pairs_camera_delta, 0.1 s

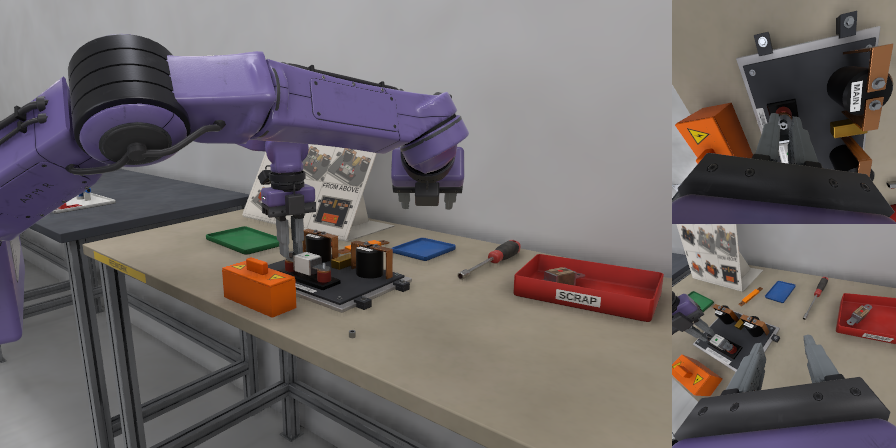R 140 -40 842, 15 35 93, 99 2 -16, 54. L -88 49 1079, 3 97 25, 91 -13 39, 17. Base. Camera 381, -2 -97 -25

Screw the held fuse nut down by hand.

R: position x=+0 y=+0 z=+0 | L: position x=-1 y=+0 z=-1 rotation rx=-0.8 ry=-34.4 rz=-8.9 | base forward=+0 left=+0 turn_left=+0.0
